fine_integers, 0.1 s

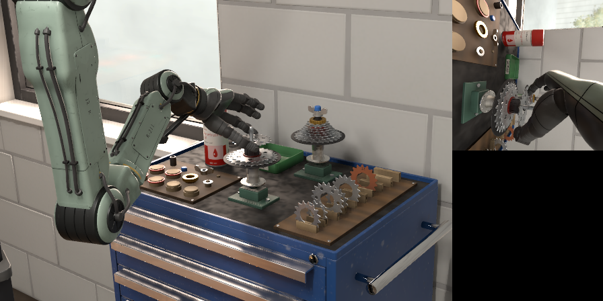R 546 254 146, 69 -38 -62, 54 84 8, 107, tips 18 8 149, 27 109 150, 6 161 140, -19 156 133. Base. Camera -190 -1109 656, 42 85 -33, 89 -46 -5
54563,25388,14558,6727,21434,-2243,10745,1810,843,14897,2729,10937,15029,554,16060,13950,-1947,15551,13291,0,0,0

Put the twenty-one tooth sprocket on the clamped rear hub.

54563,25396,14207,6715,21431,-2238,9245,1890,1712,14910,2692,10025,15079,556,16062,13946,-1942,15549,13294,5,-1,0
